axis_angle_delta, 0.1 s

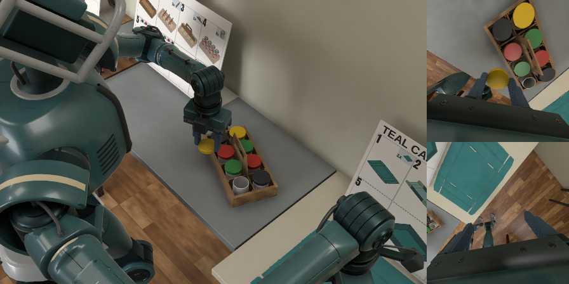R 500 -344 343, 0 0 -100, 0 -100 0, 110. L 333 206 129, 0 0 -100, 86 -50 0, 46. Base. Camera 269 -727 1124, 6 68 -73, 100 -8 1

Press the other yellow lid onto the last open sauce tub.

right position: 0.0 0.0 0.0; rotation: 0.94 -0.35 0.07 0.1
left position: 3.2 -3.2 0.6; rotation: -0.83 -0.55 0.12 0.4; gripper: 3.8
base: 0.0 0.0 0.0
